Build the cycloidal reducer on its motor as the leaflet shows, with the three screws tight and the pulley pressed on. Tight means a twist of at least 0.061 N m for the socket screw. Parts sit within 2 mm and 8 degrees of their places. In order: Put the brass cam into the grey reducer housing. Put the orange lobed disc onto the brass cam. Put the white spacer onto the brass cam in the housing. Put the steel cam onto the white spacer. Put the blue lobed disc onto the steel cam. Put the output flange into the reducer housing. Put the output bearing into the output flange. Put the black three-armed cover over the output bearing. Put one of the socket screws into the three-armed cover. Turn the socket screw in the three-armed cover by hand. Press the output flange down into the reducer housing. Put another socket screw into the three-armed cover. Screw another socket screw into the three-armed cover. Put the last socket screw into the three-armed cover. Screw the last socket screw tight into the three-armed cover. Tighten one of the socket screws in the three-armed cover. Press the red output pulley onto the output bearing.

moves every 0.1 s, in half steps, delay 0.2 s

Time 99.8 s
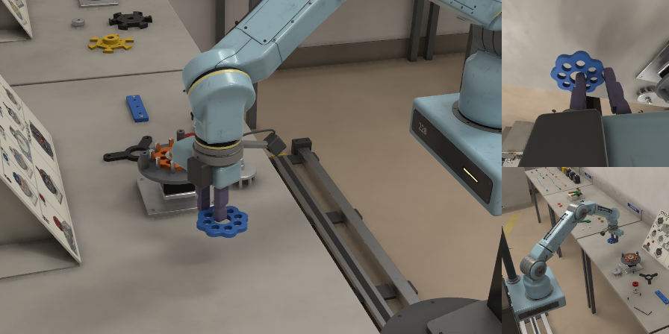C529 R492661504500600500431500573025e550574549

R469472578500502500500
R467482580500502500500
R467494578500504500500
R467500576
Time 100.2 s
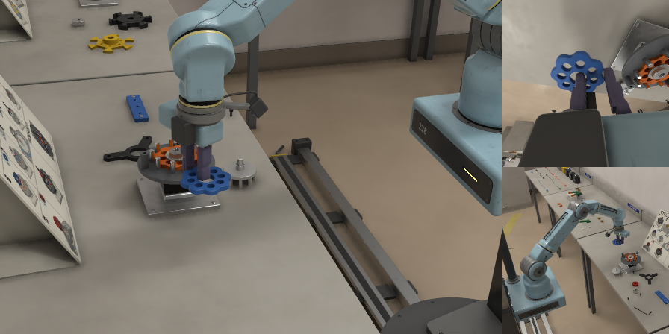C529 R485654523500600500433500574025e547566562

R467500578500502500500
R469500578500502500500
R471502572500504500500
R481506551
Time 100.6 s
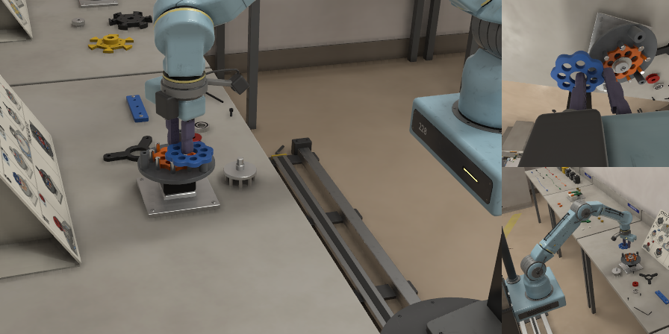C529 R478654539500600500435500576025e544565569

R488512531
R493516524
R493516522
R495514516
